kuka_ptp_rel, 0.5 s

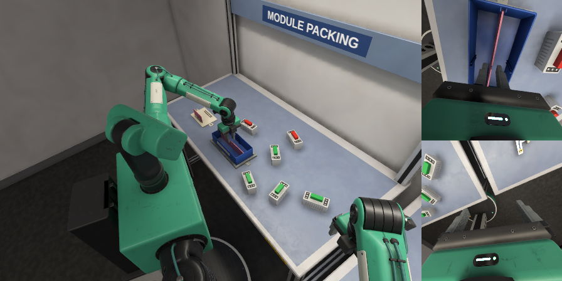R joints 98 61 -79 119 102 -104 59, 480 -293 1141, 0 0 -100, 0 -100 0, 110. L joints -39 99 21 127 85 -71 -33, 403 420 936, 0 0 -100, 97 24 0, 20. Torso joints 663. Base. Camera 164 -424 1844, 11 69 -71, 94 -30 -15

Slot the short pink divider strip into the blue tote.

R: PTP_REL {A1 -0.16, A2 0.05, A3 -0.09, A4 -0.07, A5 -0.16, A6 0.14, A7 -0.15}
L: PTP_REL {A1 7.79, A2 -24.98, A3 12.36, A4 -2.81, A5 -5.13, A6 -27.30, A7 -17.66}
L: GRIP(36.4)
SET_torso({t1 1.1})
